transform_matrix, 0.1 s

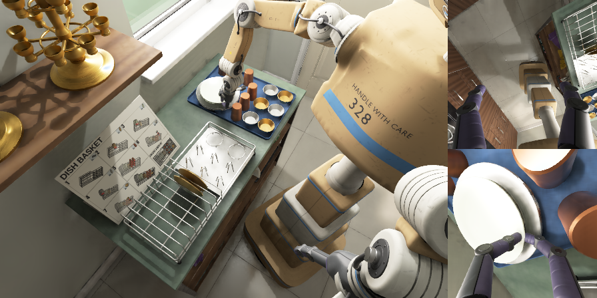R 132 -637 890, -4 -38 -92, 26 89 -38, 0, tips 0 -9 143, 0 8 144. L 440 172 1338, 0 0 -100, 0 -100 0, 126, tips 0 75 146, 0 -74 147. Base. Camera 614 93 1848, -30 -44 -85, -84 55 1
right matrix: -0.964 0.262 -0.036 0.132 0.256 0.888 -0.382 -0.637 -0.068 -0.377 -0.924 0.890; gripper: 0.000; thumb: 0.000 -0.009 0.143; index: 0.000 0.008 0.144
left matrix: 1.000 0.000 -0.002 0.440 0.000 -1.000 0.002 0.172 -0.002 -0.002 -1.000 1.338; gripper: 0.126; thumb: 0.000 0.075 0.146; index: 0.000 -0.074 0.147
base: 0.000 0.000 0.000

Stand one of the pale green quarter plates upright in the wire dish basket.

right matrix: -0.964 0.262 -0.035 0.132 0.256 0.889 -0.379 -0.638 -0.069 -0.375 -0.925 0.890; thumb: 0.000 0.007 0.135; index: 0.000 -0.019 0.129
left matrix: 1.000 0.000 -0.001 0.440 0.000 -1.000 0.001 0.172 -0.001 -0.001 -1.000 1.338
